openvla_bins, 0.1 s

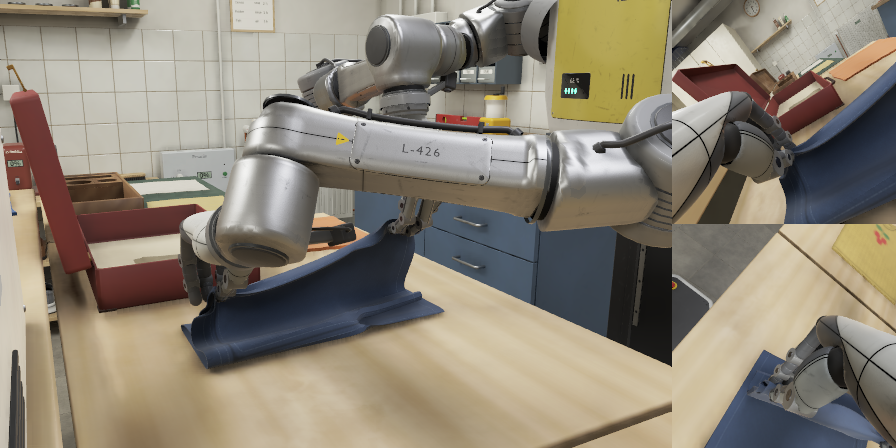R 101 0 833, -18 79 58, 37 60 -70, 0, tips 16 37 134, 25 50 134, 7 51 135, -11 51 132. L -135 82 711, -20 77 60, 47 61 -63, 0, tips 19 -53 131, 26 -65 137, 6 -60 135, -11 -54 131. Base. Camera 311, -1 -97 -23

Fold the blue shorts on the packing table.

131 125 120 125 128 127 0 128 128 128 128 128 128 128 128 128 128 128 128 129 126 126 127 128 128 0 128 128 128 128 128 128 128 128 128 128 128 128 128 128 128
